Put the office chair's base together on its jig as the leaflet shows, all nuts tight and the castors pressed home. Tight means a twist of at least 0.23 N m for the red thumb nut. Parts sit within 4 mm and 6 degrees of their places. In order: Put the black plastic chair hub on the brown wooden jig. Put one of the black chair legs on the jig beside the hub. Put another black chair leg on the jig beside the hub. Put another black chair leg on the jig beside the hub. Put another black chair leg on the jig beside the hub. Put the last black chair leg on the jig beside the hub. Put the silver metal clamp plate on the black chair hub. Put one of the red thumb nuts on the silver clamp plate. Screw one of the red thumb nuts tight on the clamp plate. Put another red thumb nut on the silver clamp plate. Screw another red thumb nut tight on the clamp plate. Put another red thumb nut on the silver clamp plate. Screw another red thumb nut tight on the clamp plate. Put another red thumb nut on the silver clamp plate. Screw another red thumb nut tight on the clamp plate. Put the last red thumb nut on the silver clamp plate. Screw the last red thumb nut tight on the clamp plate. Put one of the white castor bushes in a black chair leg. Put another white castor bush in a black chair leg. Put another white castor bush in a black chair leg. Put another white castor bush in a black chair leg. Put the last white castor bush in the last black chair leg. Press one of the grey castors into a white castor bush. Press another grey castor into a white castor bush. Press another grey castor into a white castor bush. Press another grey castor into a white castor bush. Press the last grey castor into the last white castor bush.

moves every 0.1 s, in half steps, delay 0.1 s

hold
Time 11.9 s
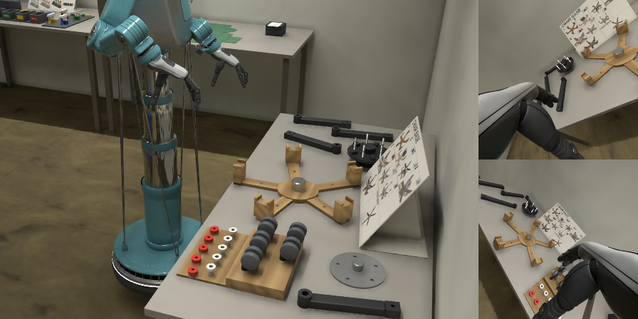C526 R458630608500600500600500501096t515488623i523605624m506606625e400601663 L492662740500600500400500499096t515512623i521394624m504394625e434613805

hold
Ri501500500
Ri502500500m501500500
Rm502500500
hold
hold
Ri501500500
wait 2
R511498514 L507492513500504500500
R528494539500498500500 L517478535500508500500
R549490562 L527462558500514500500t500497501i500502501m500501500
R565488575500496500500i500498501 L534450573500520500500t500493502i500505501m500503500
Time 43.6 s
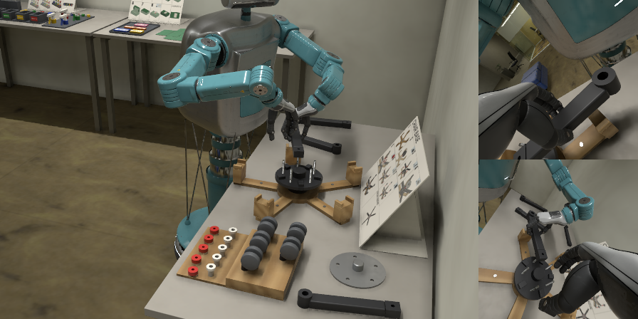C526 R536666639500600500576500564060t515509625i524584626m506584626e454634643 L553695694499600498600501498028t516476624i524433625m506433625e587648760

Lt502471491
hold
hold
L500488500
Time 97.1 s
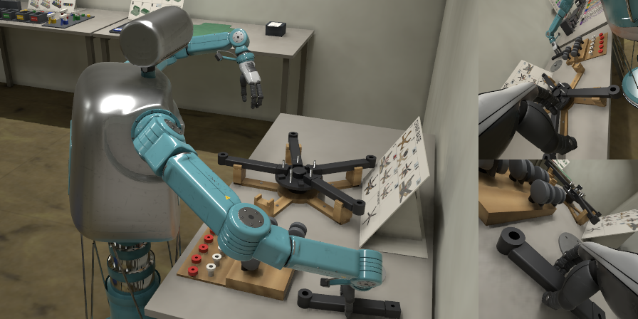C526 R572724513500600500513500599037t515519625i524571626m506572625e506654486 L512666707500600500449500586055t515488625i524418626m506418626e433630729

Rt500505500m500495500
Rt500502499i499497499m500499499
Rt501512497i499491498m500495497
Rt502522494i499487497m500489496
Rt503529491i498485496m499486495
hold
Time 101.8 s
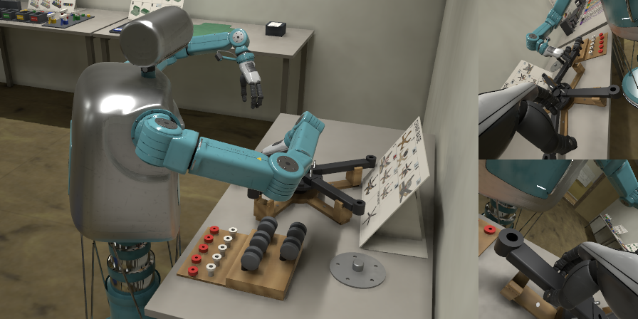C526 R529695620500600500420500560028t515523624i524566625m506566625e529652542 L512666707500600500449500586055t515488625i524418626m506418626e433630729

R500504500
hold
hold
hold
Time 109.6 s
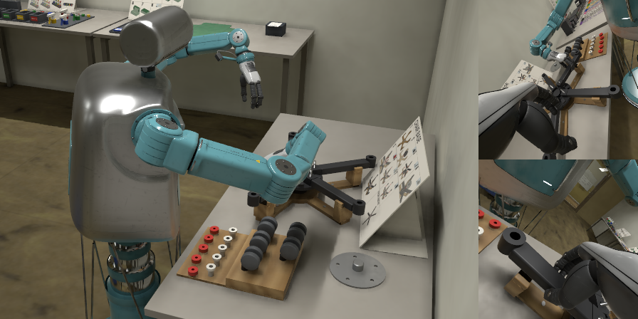C526 R530702620498600500418498557028t515525624i524567625m505567625e527655544 L512666707500600500449500586055t515488625i524418626m506418626e433630729

R500506500
R500514500
R500516500
R500516500
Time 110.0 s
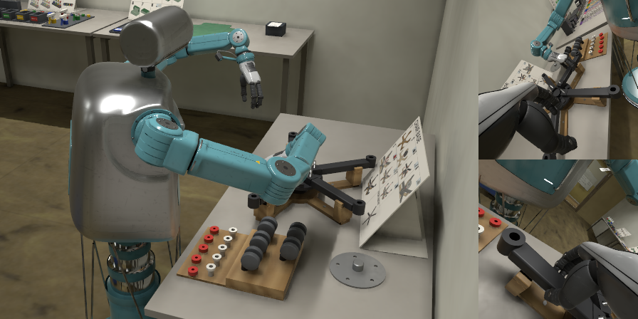C526 R530704620498600500418498557028t514525624i523567625m505567625e527655544 L512666707500600500449500586055t515488625i524418626m506418626e433630729

R500516500
R498514500502500498500t502526492i499487496m500486495
R498508500t500509498i500495499m500495498
Rt500499500i500501500m500501500
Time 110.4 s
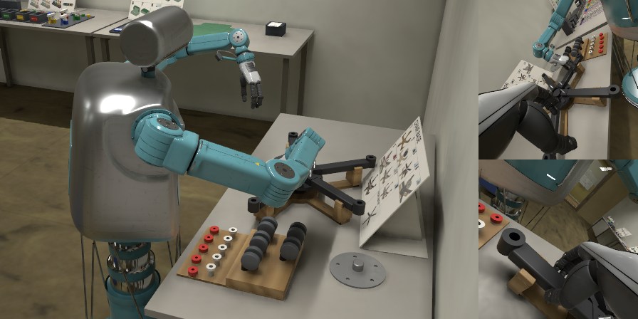C526 R530708620499600501418499557028t514524624i524567625m505567625e526657544 L512666707500600500449500586055t515488625i524418626m506418626e433630729

Rt500499500
Rt500499500i500502500m500502500
Rt500499500i500502500m500502500
Rt500495500i500506500m500506500
Rt501490500i500511500m500510500
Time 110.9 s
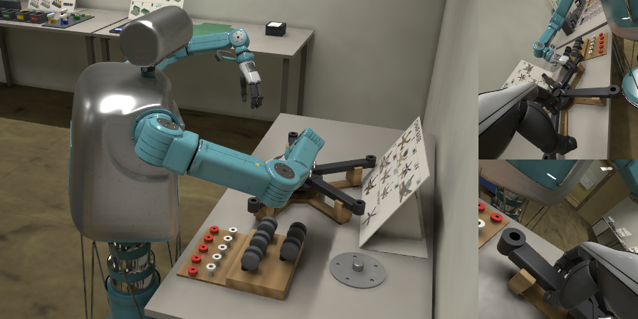C526 R530708620499600501418499557034t514521625i524570625m505570626e526657544 L512666707500600500449500586055t515488625i524418626m506418626e433630729

Ri500510500m501510500
Ri500506500
Rt500498500
hold
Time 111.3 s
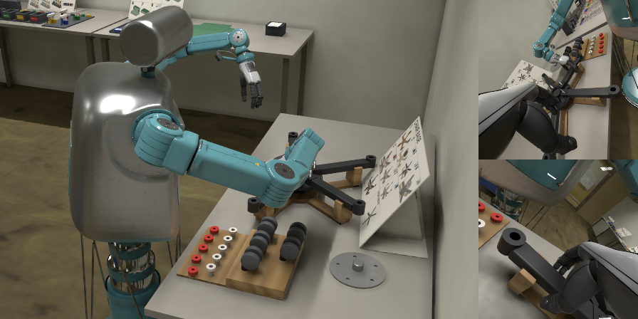C526 R530708620499600501418499557054t515512625i524581625m506581626e526657544 L512666707500600500449500586055t515488625i524418626m506418626e433630729

hold
Rt500501500
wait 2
R500472500
R506448497
R524446475500510500500
R543462449500522502500t500501500m500499500e511478441
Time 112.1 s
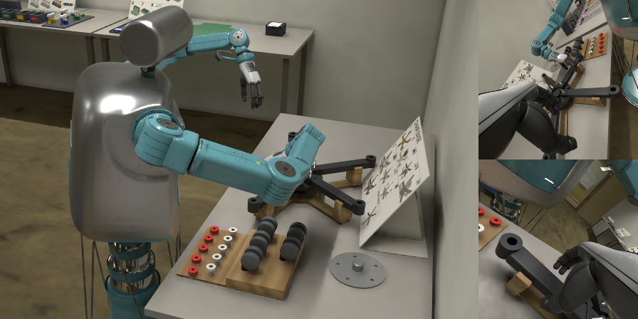C526 R530702620499600501418499557054t515512625i524581625m506581626e527655544 L512666707500600500449500586055t515488625i524418626m506418626e433630729

R565478424500540500500i500499500e504484414
R578492410498556500500i500499500e493492400
R581502403498566500500t501505500i500497500m500497500e483496391
R579508401500572500500t500502500i500498500m500498500e475496393
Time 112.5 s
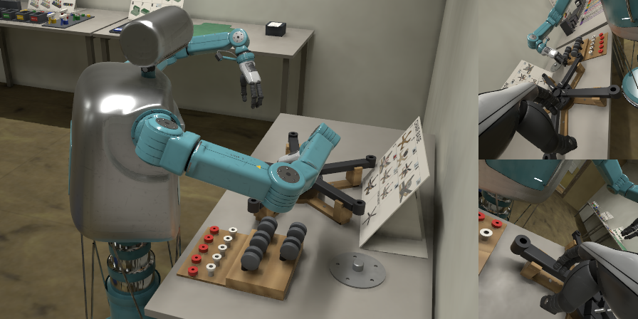C526 R543697606499600500436499577053t515513625i524581625m506580626e528652527 L512666707501600500449500586055t515488625i524418626m506418626e433630729

R578510399500576500500t500505499i500497500m500497499e468494398
R576510400500578500500t500499500i500499500m500500499e464490407
R576514400498578500500t500499500
R581518401498576500500m500501500
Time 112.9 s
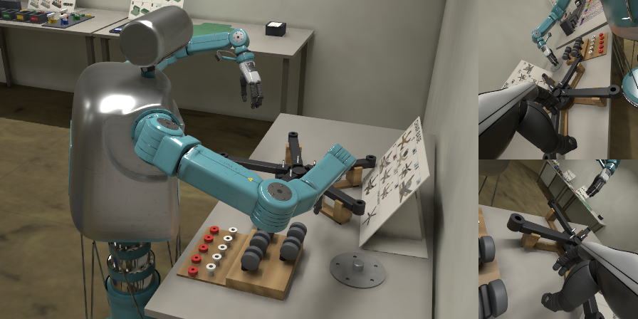C526 R559699585499600501486499599046t515517624i524578625m506578625e522650506 L512666707501600500449500586055t515488625i524418626m506418626e433630729

R579518403500572498500
R576516406500566498500
R569518413500556498500
R561526427500546498500
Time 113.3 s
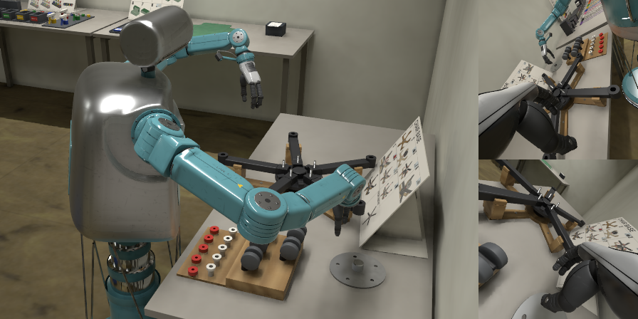C526 R576702564499600501538500592048t515515624i524578625m506579625e515649494 L512666707500600500449500586055t515488625i524418626m506418626e433630729

R546534444498534500500
R529536462498522500500
R514524479500512498500
R505510493500504498500
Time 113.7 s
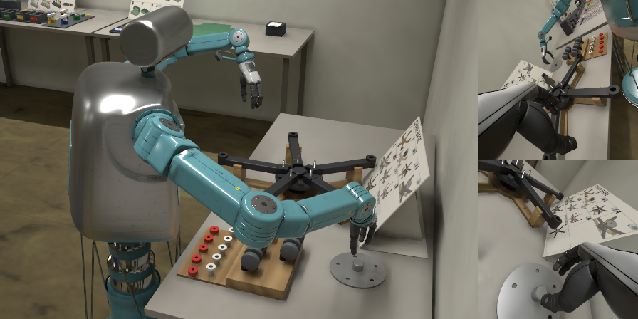C526 R586708551499600500561500579048t515515624i524578625m506579625e514650493 L512666707500600500449500586055t515488625i524418626m506418626e433630729

hold
hold
hold
hold
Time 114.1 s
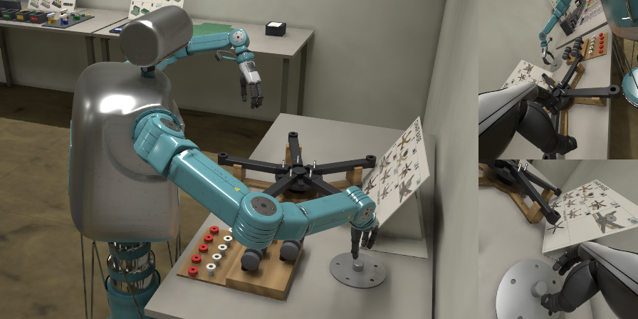C526 R586710551500600500562500578048t515515624i524578625m506579625e513651493 L512666707500600500449500586055t515488625i524418626m506418626e433630729

hold
R500498502
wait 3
R498520500e500500500
R496540499
